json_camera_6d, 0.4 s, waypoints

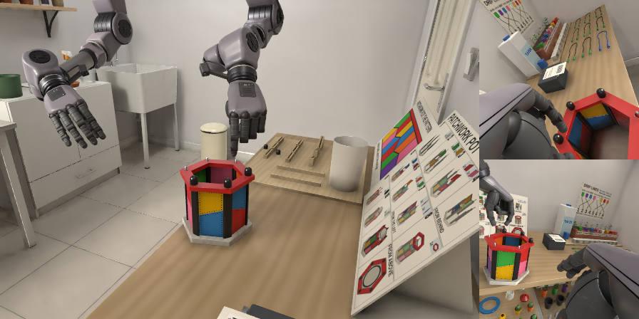R -339 -57 739, 45 83 33, 43 13 -89, 96, tips 15 -12 123, 26 105 124, 5 106 125, -16 106 122, -40 102 103. L -7 -28 673, -5 92 38, -15 -38 91, 14, tips 15 -26 124, 22 -67 125, 5 -44 74, -11 -40 66, -27 -37 59. Base. Camera 426, 2 -92 -39
{"right": {"position": [-0.339, -0.057, 0.739], "rotation": [0.784, -0.542, 0.302, 0.432, 0.127, -0.893], "gripper": 0.096, "thumb": [0.015, -0.012, 0.123], "index": [0.026, 0.105, 0.124], "middle": [0.005, 0.106, 0.125], "ring": [-0.016, 0.106, 0.122], "little": [-0.040, 0.102, 0.103]}, "left": {"position": [-0.007, -0.028, 0.673], "rotation": [-0.987, 0.010, -0.160, -0.152, -0.384, 0.911], "gripper": 0.014, "thumb": [0.015, -0.026, 0.124], "index": [0.022, -0.067, 0.125], "middle": [0.005, -0.044, 0.074], "ring": [-0.011, -0.040, 0.066], "little": [-0.027, -0.037, 0.059]}, "base": [0.000, 0.000, 0.000]}

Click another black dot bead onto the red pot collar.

{"right": {"position": [-0.339, -0.057, 0.739], "rotation": [0.785, -0.541, 0.303, 0.432, 0.127, -0.893], "gripper": 0.096, "thumb": [0.015, -0.012, 0.123], "index": [0.026, 0.105, 0.124], "middle": [0.005, 0.106, 0.125], "ring": [-0.016, 0.106, 0.122], "little": [-0.040, 0.102, 0.103]}, "left": {"position": [0.067, -0.052, 0.745], "rotation": [-0.802, 0.120, -0.585, -0.589, -0.326, 0.740], "gripper": 0.015, "thumb": [0.015, -0.026, 0.124], "index": [0.022, -0.067, 0.125], "middle": [0.005, -0.044, 0.074], "ring": [-0.012, -0.040, 0.065], "little": [-0.027, -0.037, 0.059]}, "base": [0.000, 0.000, 0.000]}
